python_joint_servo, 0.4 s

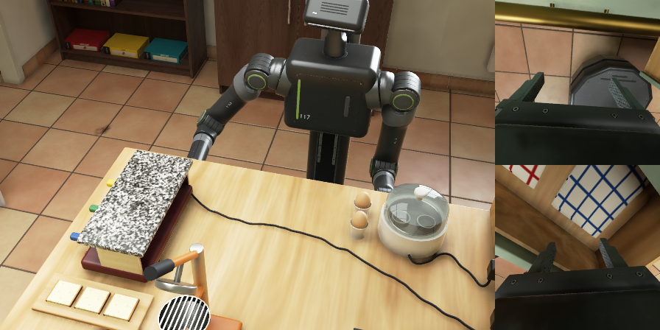R joints -10 36 105 36 -92 -37, 331 -421 546, 0 0 -100, 69 -72 0, 73. L joints -8 -2 122 -3 -115 -3, 325 234 585, 0 0 -100, 0 -100 0, 110. Torso joints 540. Camera 1641 159 2025, -73 -21 -66, -27 96 -1
right.servo_j([-0.178, 0.631, 1.834, 0.625, -1.607, -0.652])
right.gripper.move(0.073)
left.servo_j([-0.135, -0.042, 2.133, -0.044, -2.002, -0.057])
left.gripper.move(0.110)
torso.move(0.540)

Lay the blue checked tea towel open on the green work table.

right.servo_j([-0.151, 0.527, 1.763, 0.528, -1.595, -1.008])
right.gripper.move(0.070)
